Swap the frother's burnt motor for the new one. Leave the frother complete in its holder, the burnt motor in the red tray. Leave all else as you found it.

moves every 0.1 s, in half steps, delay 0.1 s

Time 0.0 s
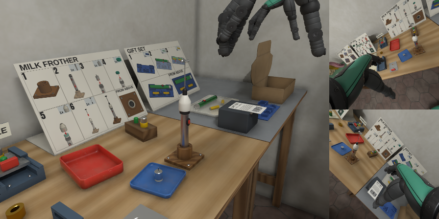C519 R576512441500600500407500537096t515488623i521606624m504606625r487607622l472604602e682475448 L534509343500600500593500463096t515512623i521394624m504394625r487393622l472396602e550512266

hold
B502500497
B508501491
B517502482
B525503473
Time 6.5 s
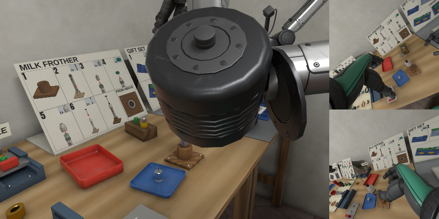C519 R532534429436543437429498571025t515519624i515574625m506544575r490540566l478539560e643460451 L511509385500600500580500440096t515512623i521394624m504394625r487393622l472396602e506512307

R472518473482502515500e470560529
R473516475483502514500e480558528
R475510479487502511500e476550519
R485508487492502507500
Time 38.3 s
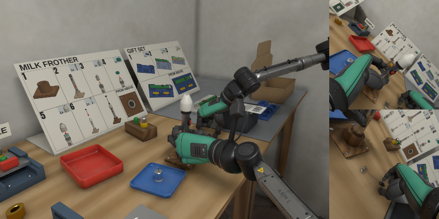C519 R533590444506598518404500528012t515527624i515566625m506543574r490540566l479539560e633528457 L510572410494517598600500506016t513469624i526438626m507438625r490457556l478458551e560569283

R501456498497494501500t500485500i500517500 Lt506462481i495518492
R500452496497492501500t500486500i500513500
R500450496497492501500
R500446496498490499500i500502500
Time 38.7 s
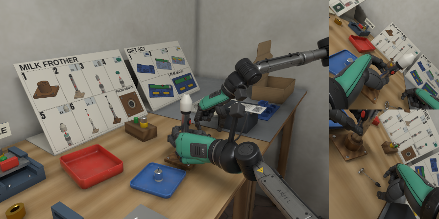C519 R533583444505598517403500525034t515513624i515582625m506544574r490540566l479539560e635525458 L510572410494517598600500506016t514469624i525438625m507438625r490457556l478458551e560569283

R498442492497488498500
R495438488494484499500
R492434486493484501500
R488430484494484499500e492470507
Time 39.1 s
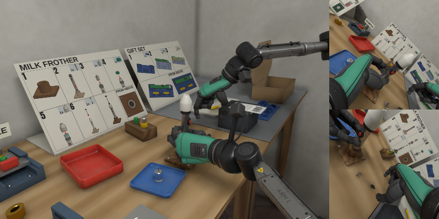C519 R533571442504599515401501516040t515509624i515584625m506544574r490540566l479539560e635521460 L510572410494517598600500506016t514469624i525438625m507438625r490457556l478458551e560569283

R485428482496482500500e485468506 Lt507462481i496519492
R484428480496482500500
R480432475493482501500
R477434471493482501500
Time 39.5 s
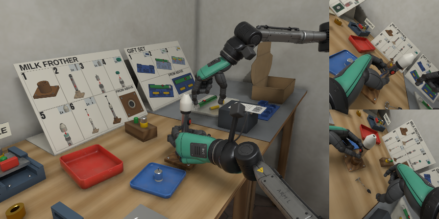C519 R530557439502599512400502504040t515509624i515584625m506544574r490540566l479539560e633515461 L510572410494517598600500506016t514469624i525438625m507438625r490457556l478458551e560569283

R477442467494482499500
R477450467494482499500
R476460466494484499500
R476470466495484502500 Lt508461481
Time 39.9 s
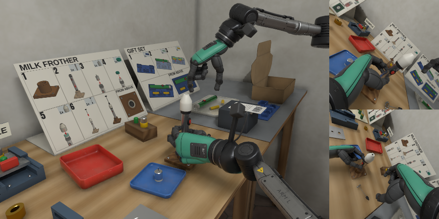C519 R525546432501600507400502491040t515509624i515584625m506544574r490540566l479539560e627512460 L510572410494517598600500506016t514469624i525439625m507438625r490457556l478458551e560569283

R474476465495484502500
R473480462496486500500
R472482457496488500500
R472484452496488500500
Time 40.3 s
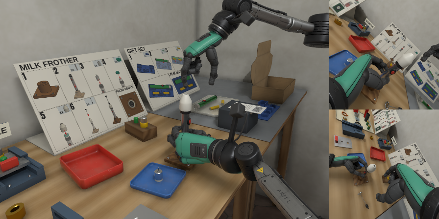C519 R520540425501600504402501481040t515509624i515584625m506544574r490540566l479539560e620511458 L510572410494517598600500506016t515469624i525438625m507438625r490457556l478458551e560569283

R471486454496488500500e460492485
R470490456497488501500e463490484
R472494459497490501500
R477494464497492501500
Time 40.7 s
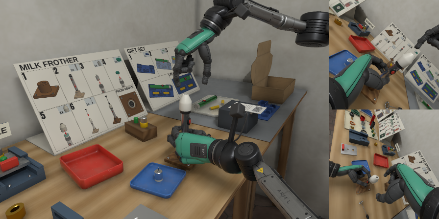C519 R514538416501600501404501472040t515509624i515584625m506544574r490540566l479539560e612509455 L510572410494517598600500506016t515469624i525438625m507438625r490457556l478458551e560569283

R485496478
R493498492499498502500
R500500500
hold
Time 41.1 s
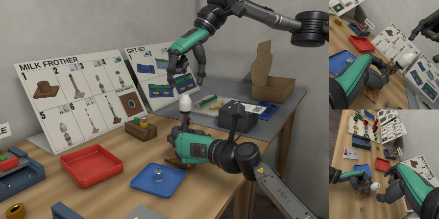C519 R510537411501600500405501469040t515509624i515584625m506544574r490540566l479539560e608509452 L510572410494517598600500506016t515469624i525438625m507438625r490457556l478458551e561569283

Lt508461480i495520492m498519491
Ri500501500m500500501
Rt500495501i502506501m500501512
Rt500488501i505512501m499509532 Li497521491m500517492
